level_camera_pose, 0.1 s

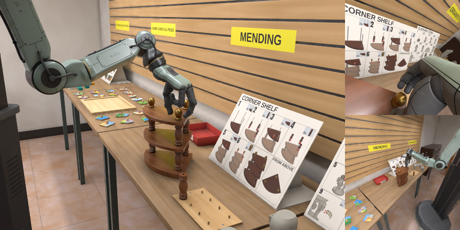R 21 326 1134, 1 100 1, 88 0 -47, 45, tips 20 24 149, 31 88 150, 8 88 150, -13 49 80. Base. Camera 576, 0 29 96, 100 0 0
R505581533501600501588500453045t500500500i500500500m500500500r500500500 B500500500

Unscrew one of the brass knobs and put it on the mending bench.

R505581534500600500570500428045i500499500r500500501
